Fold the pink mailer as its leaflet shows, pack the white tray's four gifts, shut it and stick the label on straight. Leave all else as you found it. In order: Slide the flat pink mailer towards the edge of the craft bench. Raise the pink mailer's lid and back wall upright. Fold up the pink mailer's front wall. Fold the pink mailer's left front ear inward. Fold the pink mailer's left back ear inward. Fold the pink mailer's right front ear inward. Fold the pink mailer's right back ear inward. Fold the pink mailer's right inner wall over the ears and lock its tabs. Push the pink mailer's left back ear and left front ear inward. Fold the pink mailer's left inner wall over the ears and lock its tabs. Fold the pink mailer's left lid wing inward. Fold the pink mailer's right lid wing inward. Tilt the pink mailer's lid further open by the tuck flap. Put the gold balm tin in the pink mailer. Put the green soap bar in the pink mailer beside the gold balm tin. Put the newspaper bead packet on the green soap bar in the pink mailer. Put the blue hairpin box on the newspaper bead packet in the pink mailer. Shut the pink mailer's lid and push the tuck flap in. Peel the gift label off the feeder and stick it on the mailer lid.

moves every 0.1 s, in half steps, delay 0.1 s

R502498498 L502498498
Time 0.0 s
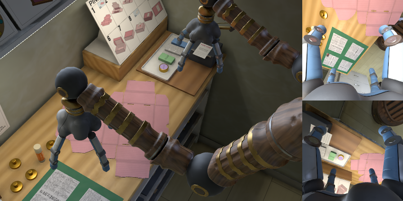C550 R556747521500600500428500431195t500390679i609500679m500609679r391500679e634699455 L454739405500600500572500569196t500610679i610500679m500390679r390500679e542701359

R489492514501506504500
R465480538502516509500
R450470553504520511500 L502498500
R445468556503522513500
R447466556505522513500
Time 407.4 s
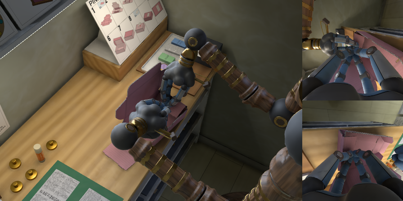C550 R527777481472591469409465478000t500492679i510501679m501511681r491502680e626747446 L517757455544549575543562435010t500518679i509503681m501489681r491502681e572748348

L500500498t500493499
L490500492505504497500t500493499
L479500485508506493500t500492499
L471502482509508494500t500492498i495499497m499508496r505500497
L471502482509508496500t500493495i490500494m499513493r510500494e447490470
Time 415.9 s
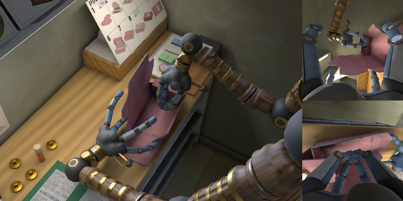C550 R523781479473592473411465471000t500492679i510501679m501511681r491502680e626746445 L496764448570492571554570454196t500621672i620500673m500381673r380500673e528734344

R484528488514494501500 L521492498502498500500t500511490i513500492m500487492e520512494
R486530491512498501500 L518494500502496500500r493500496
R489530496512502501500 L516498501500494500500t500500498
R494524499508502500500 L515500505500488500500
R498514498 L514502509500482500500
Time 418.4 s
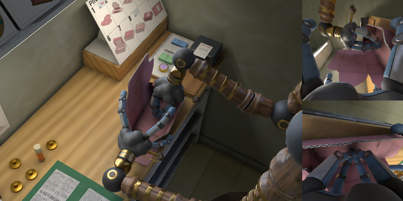C550 R517790477474595485412470463000t500493679i510501679m501511681r491502680e627747444 L505764455539491592567570478196t500631664i628500666m500371666r372500666e569748346

L500498498t500494504r500500501
Lt500496502i494500503m500506503r507500503
Lt500493503i487500505m500512505r514500506
Lt500490504i482500506m500517506r520500508
Lt500490504i484500505m500516505r518500507
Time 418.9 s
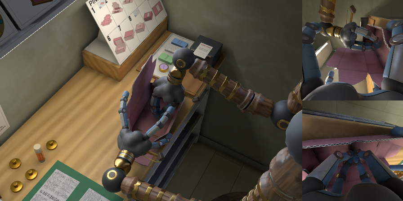C550 R517790477474595485412470463000t500493679i510501679m501511681r491502680e627747444 L505764454539492592567570478196t500623670i616500673m500382672r379500671e569748346

L500500500t500484506i477500506m500523506r524500507
L500500498t500492503i490500503m500511503r511501503
Lt500501499i503500499m500496499r500501500
L502498498t500508497i513500496m500487496r494501498
Li511500497
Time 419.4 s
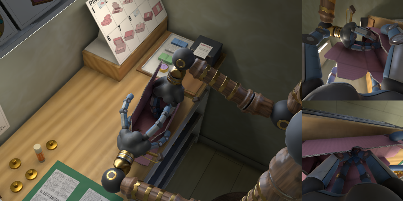C550 R517790477474595485412470463000t500493679i510501679m501511681r491502680e627747444 L505764454539491592567571478196t500614673i601500678m500398677r390499675e569747346

Lt500502499m500494498
Lt500500501
Lt500499501
Lt500500501
Lt500501499
hold
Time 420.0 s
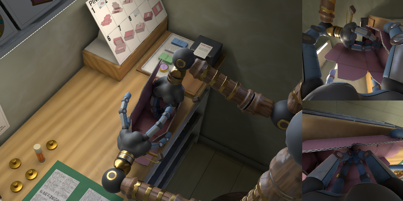C550 R517790477474595485412470463000t500493679i510501679m501511681r491502680e627747444 L505764454539491592567570478196t500619672i609500675m500389674r386499673e569747346

hold
Lt500499499
hold
Lt500499500
Lt500498501
Lt500497502r500501501
Lt500495502
Lt500495503r500502501
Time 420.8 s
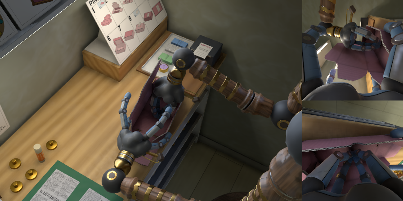C550 R517790477474595485412470463000t500493679i510501679m501511681r491502680e627747444 L505764454539491592567570478196t500619671i609500675m500389674r385499673e569748346

Lt500494503
Lt500494503r501501500
hold
Lt500495502
Lr501501500
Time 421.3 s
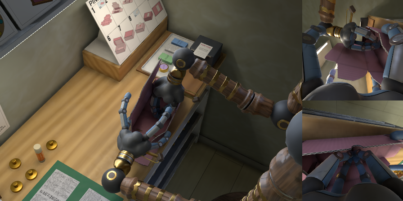C550 R517790477474595485412470463000t500493679i510501679m501511681r491502680e627747444 L505764454539492592567571478196t500614673i609500675m500389674r385500674e569747346

hold
hold
hold
Lt500496502r502500500
hold
hold
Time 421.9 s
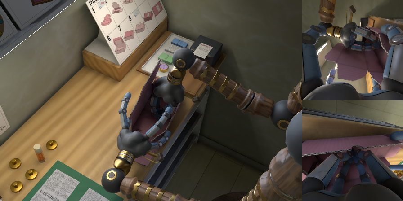C550 R517790477474595485412470463000t500493679i510501679m501511681r491502680e627747444 L505764454539492592567571478196t500612674i609500675m500389674r385500673e569747346

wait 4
Lt500498500
hold
hold
Lt500497501
Lr502501501
hold
hold
Lt500497501
hold
hold
Lr501501501
hold
hold
Lt500497501r502501501
hold
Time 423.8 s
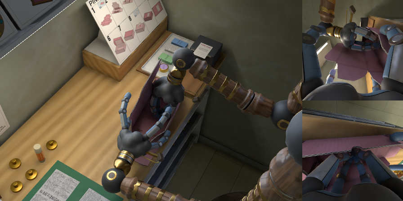C550 R517790477474595485412470463000t500493679i510501679m501511681r491502680e627747444 L505764454539492592567571478196t500611675i609500675m500389674r385500674e569747346

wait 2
Lt500490505i493500500m500507501r510501506
L500500498t500493504i498500500m500502501r506501504
Lt500489505i495500500m500506501r512501506
Lt500495502i499500500m500501500r509501503
L502500500t500489504i494500500m500507500r515501506
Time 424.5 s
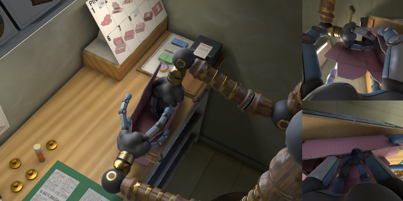C550 R517790477474595485412470463000t500493679i510501679m501511681r491502680e627747444 L505764454539492592567571478193t500606678i605500676m500393675r389500677e569747346

L502500500t500494502i499500500m500501500r512501504
L502500500r512501504
Lt500496501r512502503
Lr512503503
Lt500497501r512503503
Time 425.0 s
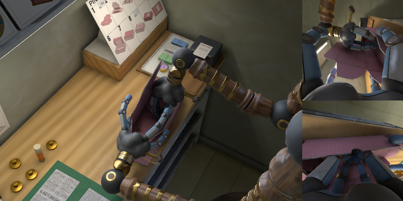C550 R517790477474595485412470463000t500493679i510501679m501511681r491502680e626747444 L505765453539492592567570477189t500604679i602500676m500396675r391498678e569747346

Lr512504503
Lr513504503
Lt500497500
Lt500498500
Lr513504504
Lt500497501
Lr514504504
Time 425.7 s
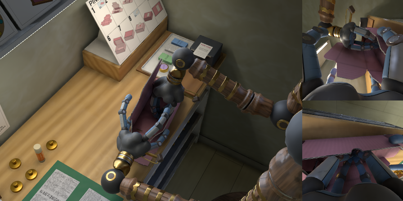C550 R517790477474595485412470463000t500493679i510501679m501511681r491502680e626747444 L505765454539492592567570478189t500605679i602500676m500396675r392499677e569747346

hold
Lr514505504
Lr515505504
hold
Lt500497501
hold
Lr516505504
Lt500498501
Lt500498500
hold
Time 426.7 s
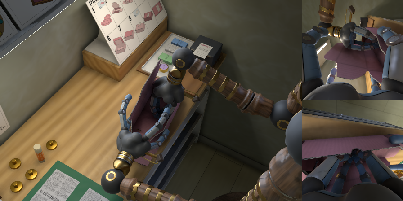C550 R517790477474595485412470463000t500493679i510501679m501511681r491502680e626747444 L504765454539492592567570478190t500605679i602500676m500396675r392500677e569747346

hold
Lt500497501
Lr516505504
Lt500496501
Lr517505504
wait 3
Lt500496502
hold
hold
Lt500497501r517505505
hold
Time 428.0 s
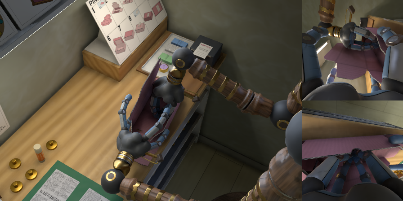C550 R517790477474595485412470463000t500493679i510501679m501511681r491502680e626747444 L504765453539492592567570478190t500605679i602500676m500396675r393500678e569747346

hold
Lt500498500
hold
hold
Lt500497501
Lr518505504
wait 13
Lt500495503i494500501m500506501r521505505
Lt500496502i497500500m500503500
Lt500500499i503500500m500497500r516504503
Lt500502498m500495499
Lt500503498r515504502
Lt500501500r514504503
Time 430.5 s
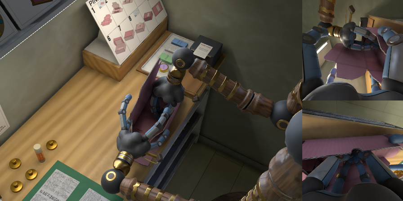C550 R517790477474595485412470463000t500493679i510501679m501511681r491502680e626747444 L504765454539492592568570478192t500607678i603500676m500395675r394500677e569747346

hold
Lr513504503
Lr512503503
Lt500499500
Lt500500499r511503503
hold
Lr510503503
Lt500499501r510502503
Lt500499501r509502503
Lt500498501
Lt500499501r509502503
hold
Lr508501503
Lt500499500
hold
Lt500500499r507501502
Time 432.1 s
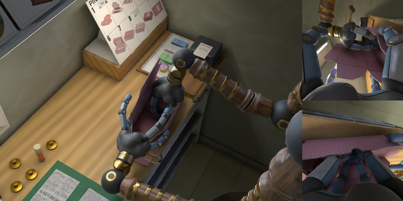C550 R517790477474595485412470463000t500493679i510501679m501511681r491502680e627747444 L505765453539492592567571478195t500609678i603500676m500395675r392500677e569747346

hold
hold
Lt500499501
Lt500498501r506501502
hold
Lt500499500
Lr506501501
hold
Lt500498501r505502501
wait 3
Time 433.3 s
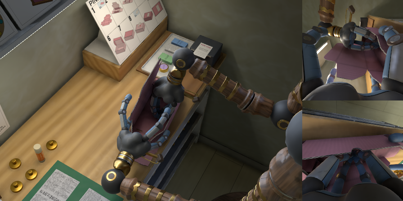C550 R517790477474595485412470463000t500493679i510501679m501511681r491502680e627747444 L505765454539492592567571478195t500609678i603500676m500395675r392500677e569747346

Lt500499501r504502502
hold
Lt500499500
Lt500499500
hold
Lr504502501
Lt500499500
Lt500500499
Lt500501500
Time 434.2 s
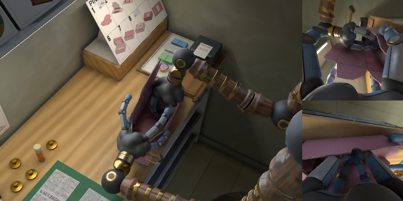C550 R517790477474595485412470463000t500493679i510501679m501511681r491502680e627747444 L505765454539492592567571478195t500609677i603500676m500395675r391500677e569747346

Lt500499500
Lt500498501
Lt500499501
Lt500499501
hold
Lr503502501
Lt500499500
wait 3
R507496497
R516474493
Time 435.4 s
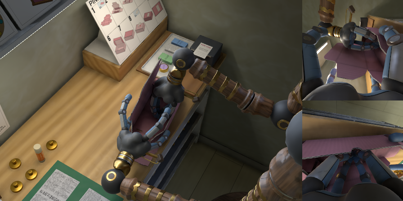C550 R517790477474595485412470463000t500492679i510501679m501511681r491502680e627747444 L505765454539492592567571478196t500610677i603500676m500395675r391500677e569747346

R519450496
R522440503 Lr502502500
R520442512e482496488 Lt500499500
R518444520 Lr502502500
R519450525
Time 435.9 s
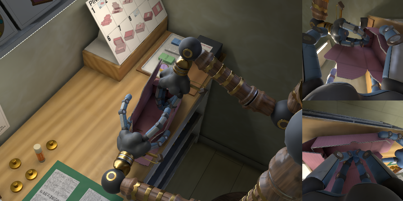C550 R522776478473595485412470463000t500492679i510501679m501511681r491502680e627747445 L505765454539492592567570478196t500610677i603500676m500395675r392500676e569748346

R520458531 Lr501502501
R520468539498500498500
R521478547499500496500 Lt500498501
R516488540
R507494524e486496509 Lr501501500
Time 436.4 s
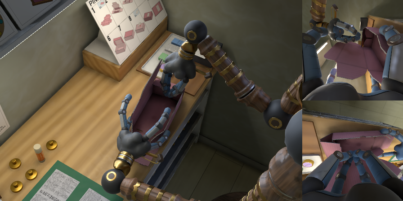C550 R527767488475595484412471463000t500492679i510501679m501511681r491502680e620745443 L505765454539492592567570478196t500610677i603500676m500395675r391500677e569747346

R505498513e497500516 Lt500498501
R506498509e502500519
R504496511e503500523
R504496511500500500500e504500528
R504498511e506502528
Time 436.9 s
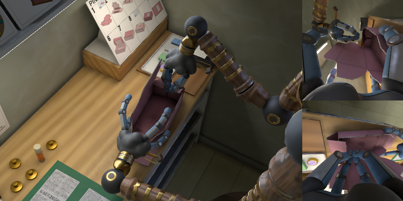C550 R528766492476596484412471463000t500492679i510501679m501511681r491502680e620745448 L505765454539492592567570478196t500610677i603500676m500395675r391500676e569747346

R506500509e509502526
R507498508498500500500e509500524
R504496509e505498524
R504498509e505498524 Lt500499500r501502501
R504500509500500500500e507500524
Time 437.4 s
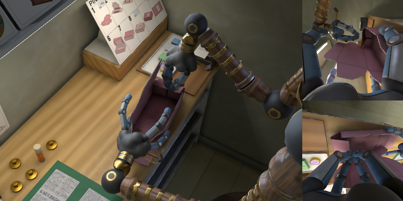C550 R529766495476596484411472463000t500492679i510501679m501511681r491502680e622745455 L505765454539492592567571478196t500610677i603500676m500395675r391500676e569747346

R504498511e505498526
R505498515e503498525
R507500516498500498500e502498527
R505500513e502496527
R505500513e503496525
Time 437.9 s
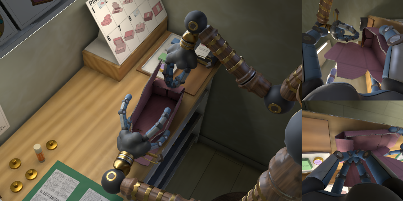C550 R530766499478596483411473463000t500492679i510501679m501511681r491502680e624745461 L505765454539492592567571478196t500610677i603500676m500395675r391500677e569748346

R505500513498500500500e503496523
R507502516498500498500e503496525
R508510528499500496500e499494526
R509522543497500495500 Lr501501500
R505516534 Lt500498501
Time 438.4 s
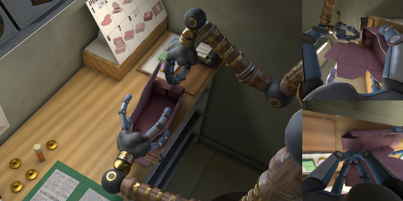C550 R531768505480596482410475464000t500492679i510501679m501511681r491502680e626744468 L505765454539492592567571478196t500610677i603500676m500395675r391500677e569747346

R503506513500500498500
hold
Lr501502500
hold
Lt500499500
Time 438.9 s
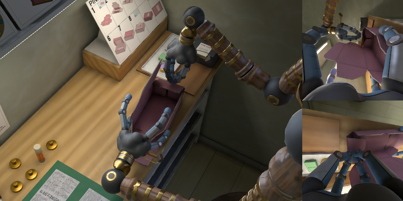C550 R532770508482597481410476464000t500492679i510501679m501511681r491502680e625744470 L505765454539492592567571478195t500609678i603500676m500395675r391500676e569747346

L500500498
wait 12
Lr501503500
hold
hold
hold
Lr500502501
hold
hold
hold
hold
Lt500498501
hold
Lr501502500
hold
Lt500499500
hold
hold
Lr502502499
hold
hold
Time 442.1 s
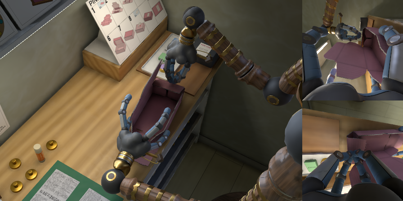C550 R532770508482597482410476464000t500492679i510501679m501511681r491502680e625744470 L505765454539491592567570478195t500609677i603500676m500395675r391500677e569747346

Lr501502501
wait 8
Lr502502501
hold
hold
hold
R503506505 Lt500498501
R506514509
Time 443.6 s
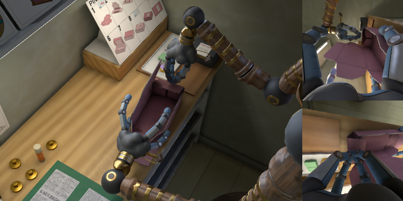C550 R532770508482597482410476464000t500492679i510501679m501511681r491502680e625744470 L505765454539492592567570478195t500609677i603500676m500395675r391500676e569747346

R507516506
R504512501
R501510496
R501508494 Lt500499500
R500504492
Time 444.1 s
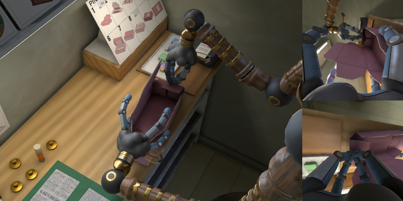C550 R532774509482597481410476464000t500492679i510501679m501511681r491502680e626744469 L505765454539492592567570478195t500609678i603500676m500395675r391500677e569747346

R498498489 Lr502502501
R497494487
R495494487t500519487i472499481m499469479r530498479
R497494487t500513492i481499488m499478486r521498486
R497496487r521499487
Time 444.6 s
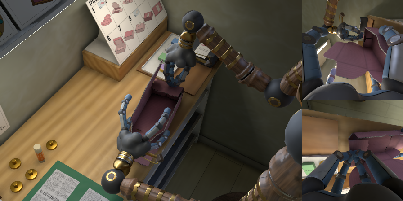C550 R531774506482597482410476464000t500491679i510501679m501511681r491501680e626744468 L505765454539492592567570478195t500609677i603500676m500395675r391500677e569747346

R497496487
R497494487t500517490i477500486m499474484r525499484 Lr502502501
R497496487t500519488i474500483m499471481r528499481
R497498487t500521486i471500480m499468478r531499478
R497498485t500523485i468500477m499465475r534499475
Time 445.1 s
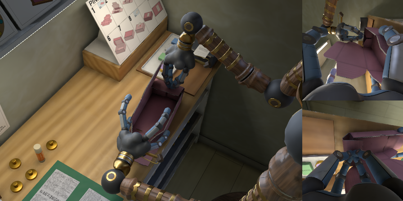C550 R530773503482597482410476464000t500491680i510500679m501511681r491501680e625744467 L505765454539492592567570478195t500609677i603500676m500395675r391500677e569747346

R497498485t500525483i465499474m499463472r537499472
R497500487
R498500489
R499504494 Lr502501500
R500506498
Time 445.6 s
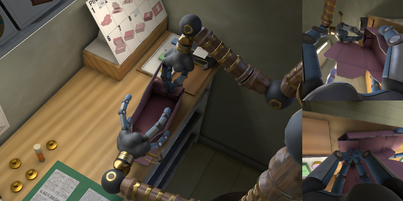C550 R529773500482597482410476464000t500491679i510500679m501510680r491501680e626744466 L505765454539492592567570478195t500609677i603500676m500395675r391500677e569747346

R502508500
R502506500t500520487i472500481m499470479r530499479
R502506498t500516490i478499486m499475484r524499484
Rt500518489i474499483m499472481r528499481
Rt500520487i471499480m499468478r531499478
Rt500523485i468499477m499465475r534499475
Rt500525483i465499474m499462472r537499472
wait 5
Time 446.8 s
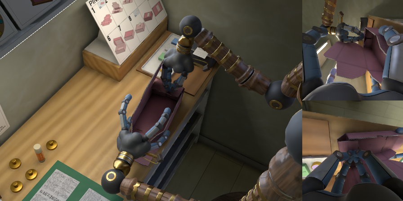C550 R529774500481597482410476464000t500492679i510501679m501510681r491502680e626744466 L505765454539491592567570478195t500609677i603500676m500395675r391500677e569747346

hold
hold
hold
hold
Lt500498501
hold
hold
hold
Lt500499500
Lr501501501
hold
hold
hold
hold
Lr502500500
hold
hold
hold
hold
hold
hold
Lr502501501
hold
hold
hold
hold
hold
Lr501501501
hold
hold
hold
hold
Lr502501500
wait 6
Lr502502500
L500498498t500490504i495500500m500505501r509502504
L498496500t500495501i500500499m500499500r504502501
Lt500499500i504500500m500497500r500501500
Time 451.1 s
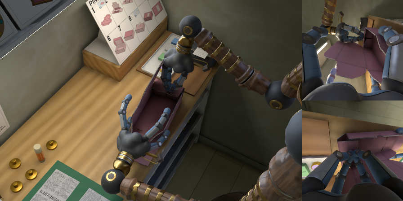C550 R529774500481597482410476464000t500492679i510501679m501510681r491502680e626744466 L504765453539491592567570478191t500607679i601500676m500397675r392499677e569747346

L500496500t500502498r498502498
R502498500498500502500 Lt500502499i503500500
R503480503496500501500 Lr498501499
R505466505493498503500t500523484i467499476m499464474r535499474
R506472509487498505500
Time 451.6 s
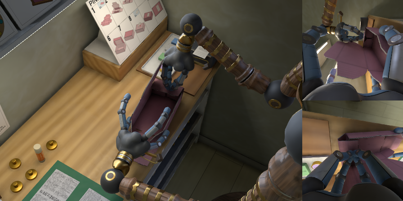C550 R529771500481596480410474464000t500492679i510501679m501510681r491501680e626744466 L504764454539492592567570478196t500610677i606500676m500393675r390501676e568747346

R509484514482498508500t500525483i466499474m499463472r537499472
R513490523479498510500
R514494530478498510500e504494531 Lt500499500r500500499
R514496532478498510500e504492538 Lt500501500
R512500529478496510500e503492533 Lt500501500
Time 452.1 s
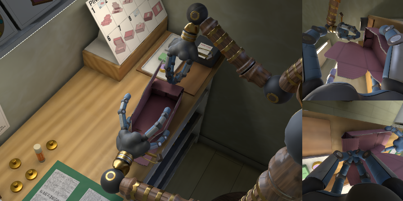C550 R531768506474589463413461468000t500492679i510501679m501510681r491501680e626743472 L504764454539492592567570478196t500610676i606500676m500393675r389500675e569747346

R511504525478496510500
R512506523478498510500 Lr500500501
R512510521478498510500
R512516521478498510500
R510520521478498510500 Lr501500501
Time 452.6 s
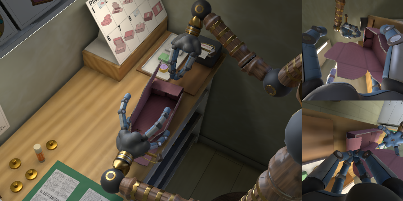C550 R534770512468576444418448476000t500492679i510501679m501510681r491501680e626742478 L504764454539492592567570478196t500611676i606500676m500393675r388500675e569747346

R509516516482498508500
R507508508491500504500
hold
Lt500500499
hold
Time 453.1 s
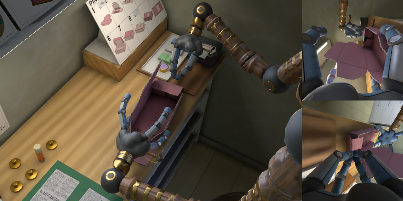C550 R535772514465568435421441481000t500492679i510501679m501510681r491501680e626741482 L504764454539492592567570478196t500611676i606500676m500393675r388499675e569747346

hold
Lr502501501
Lt500499501
Lr503501500
hold
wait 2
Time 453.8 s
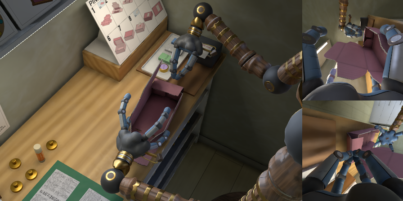C550 R535772514465568436421441481000t500492679i510501679m501510681r491501680e626741481 L504764454539492592567570478196t500612676i606500676m500393675r389499675e569747346

Lt500498501
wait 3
Lr502502502
hold
hold
Lt500499500
hold
hold
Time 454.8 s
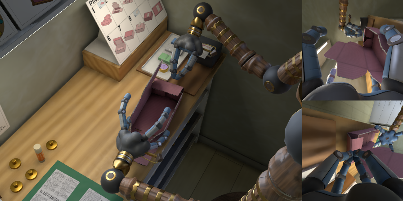C550 R535772514465568436421441481000t500492679i510501679m501510681r491501680e626741481 L504764454539492592567570478196t500611676i606500676m500393675r388500676e569747346

hold
Lr503501500
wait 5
Lr501501501
hold
hold
hold
Lt500498501
hold
hold
hold
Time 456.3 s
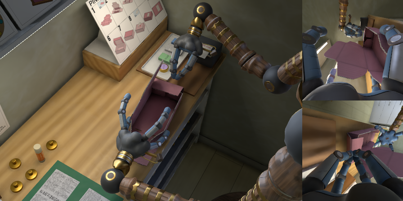C550 R535772514465568436421441481000t500492679i510501679m501510681r491501680e626741481 L504764454539492592567570478196t500611676i606500676m500393675r389500676e569747346

hold
hold
Lt500499500
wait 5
Lr502500500
R501500496
R498504489
R495508483
R494508482 Lt500498501
R495508487
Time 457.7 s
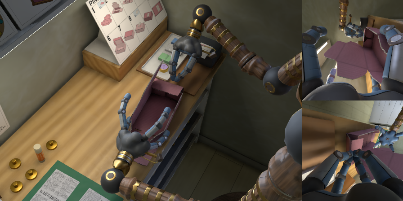C550 R534774512465568435421441481000t500492679i510501679m501510681r491501680e627741480 L504764454539492592567570478196t500611676i606500676m500393675r389499675e569747346

R496506491
R498504491 Lr501501501
R496500489507500497500
R495496483516502493500
R494494478520502492500 Lr502502501
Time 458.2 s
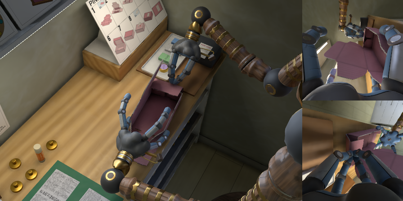C550 R533775510466571438420443479000t500492679i510501679m501510681r491501680e627742479 L504764454539492592567571478196t500610676i606500676m500393675r389499675e569747346

R494494478522502490500
R494496478522502490500
R492498478521502490500 Lt500499500
R492498478521502490500
R492500478520502492500
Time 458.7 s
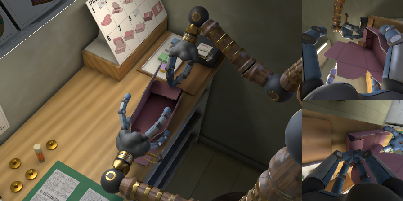C550 R531774506471584455415456471000t500492679i510501679m501510681r491502680e627743473 L504764454539492592567571478196t500611676i606500676m500393675r389500675e569747346

R492502478520502492500
R490502478521502490500
R490502478521502490500
R492502480518502492500
R495502483520502492500
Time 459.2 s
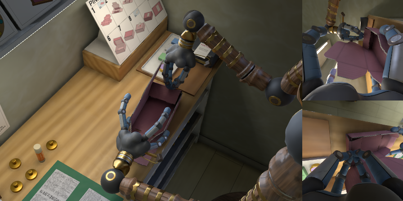C550 R529773502478594472411469465000t500492679i510501679m501510681r491502680e627744469 L504765454539492592567571478196t500611676i606500676m500393675r388500675e569747346

R499504485522502492500
R498504489515502495500
hold
R501504496
Lt500498501r503501501
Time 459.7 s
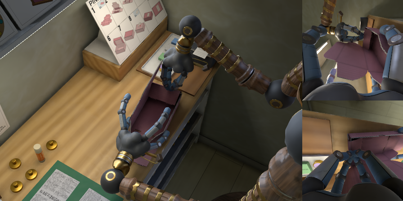C550 R529773500482597485410478464000t500492679i510501679m501510681r491501680e626744467 L504764454539492592567571478196t500611676i606500676m500393675r388500675e569747346

hold
hold
hold
hold
hold
hold
hold
hold
hold
hold
Lt500499501
hold
hold
Lt500499500r503501500
hold
hold
hold
hold
Lt500499500r503501502
hold
Lt500499500
hold
hold
hold
hold
hold
hold
hold
hold
hold
Lt500498501
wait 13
R501506494500500498500 Lr502502501
